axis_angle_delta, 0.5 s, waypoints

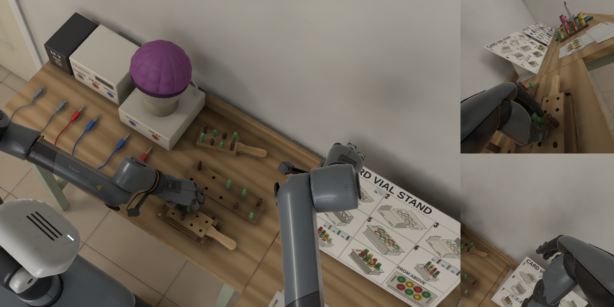R 520 -312 467, 0 0 -100, 100 0 0, 96, tips 17 -13 122, 29 106 123, 6 107 125, -18 107 121. L 434 -46 42, 7 -20 -98, -48 85 -21, 16, tips 18 -31 123, 25 -63 125, 6 -63 125, -13 -47 95. Camera 34 -280 1439, 39 14 -91, 53 -85 9

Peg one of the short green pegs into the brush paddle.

right position: 0.0 0.0 0.0
left position: 0.0 -0.3 0.5; rotation: 0.75 0.33 0.57 9.3; gripper: 1.8; thumb: -0.1 0.2 0.1; index: 0.0 0.1 0.0; middle: 0.0 -0.1 0.0; ring: 0.0 0.7 -2.3
